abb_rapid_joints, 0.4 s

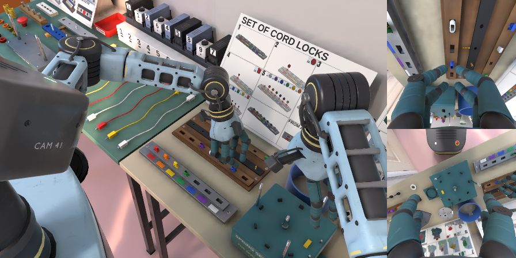R joints 89 1 -73 73 -96 106 161, 471 56 249, 0 0 -100, 0 100 0, 112, tips 19 -66 131, 19 66 131, -19 66 131, -19 -66 131. L joints 58 71 -72 102 -89 64 48, 470 291 65, 12 -32 -94, 93 37 -1, 11, tips 18 14 131, 19 -14 131, -19 -13 131, -19 14 131. Torso joints 680. Base. Camera 158 -196 791, 26 63 -73, 92 -40 -2
T_ROB_R: MoveAbsJ [89.0,0.9,-73.2,72.5,-96.3,105.7,160.6], vmax, fine, tool0;
T_ROB_R: g_MoveTo 111.7;
T_ROB_R: Set_thumb [18.6,-65.8,131.2];
T_ROB_R: Set_index [18.6,65.7,131.2];
T_ROB_R: Set_middle [-18.6,65.7,131.2];
T_ROB_R: Set_ring [-18.6,-65.7,131.2];
T_ROB_L: MoveAbsJ [57.9,71.4,-72.5,102.2,-88.7,64.3,47.9], vmax, fine, tool0;
T_ROB_L: g_MoveTo 11.4;
T_ROB_L: Set_thumb [18.2,13.5,131.0];
T_ROB_L: Set_index [18.6,-14.1,131.4];
T_ROB_L: Set_middle [-18.6,-13.3,131.1];
T_ROB_L: Set_ring [-18.6,13.6,131.3];
Set_torso [680.1];
Set_base [0.0,0.0,0.0];

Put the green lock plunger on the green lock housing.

T_ROB_R: MoveAbsJ [89.0,0.9,-73.2,72.6,-96.3,105.7,160.7], vmax, fine, tool0;
T_ROB_L: MoveAbsJ [63.6,51.6,-72.4,76.0,-89.9,69.0,41.1], vmax, fine, tool0;
T_ROB_L: g_MoveTo 12.0;
T_ROB_L: Set_thumb [18.1,13.6,130.9];
T_ROB_L: Set_index [18.6,-14.8,131.4];
T_ROB_L: Set_middle [-18.6,-13.2,131.2];
T_ROB_L: Set_ring [-18.6,13.5,131.4];
Set_base [-0.1,0.0,0.0];
